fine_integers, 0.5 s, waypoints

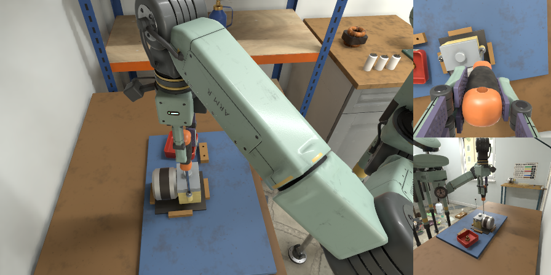R 677 -99 251, 1 0 -100, 33 94 1, 31. Camera 710 239 632, -16 -67 -73, -97 23 0
67685,-9905,25059,5264,30898,90,3108

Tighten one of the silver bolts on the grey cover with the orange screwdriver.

67285,-10190,24850,21853,22616,13,1995
